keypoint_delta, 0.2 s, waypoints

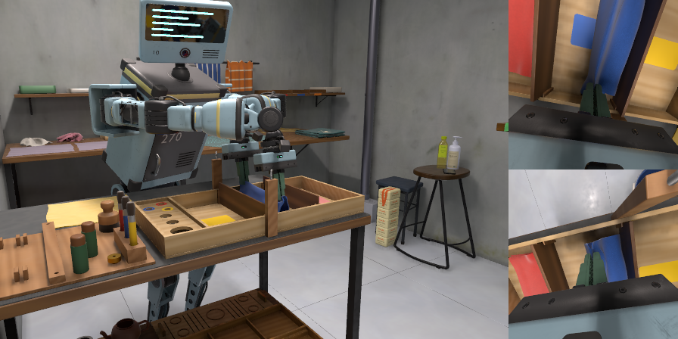R 67 295 1010, 11 98 -18, -86 0 -51, 3. L -35 295 1179, 10 98 -18, -86 0 -51, 3. Base. Camera 377, 0 21 98, 100 1 0

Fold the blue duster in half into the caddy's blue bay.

R503501501496500498504500502 L503501502504500502496500498 B500500500
